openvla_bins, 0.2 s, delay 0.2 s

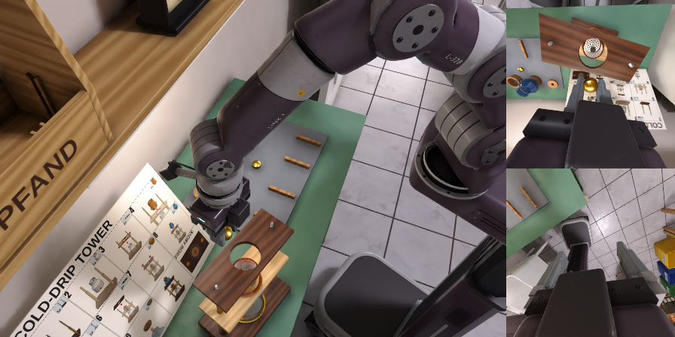R 440 -352 1074, -1 62 79, 67 -58 46, 94. L -52 111 707, -1 61 79, -57 65 -51, 25. Base. Camera 959, 1 -61 -79

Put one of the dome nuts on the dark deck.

128 128 128 128 128 128 255 125 144 112 128 120 117 44 128 128 128
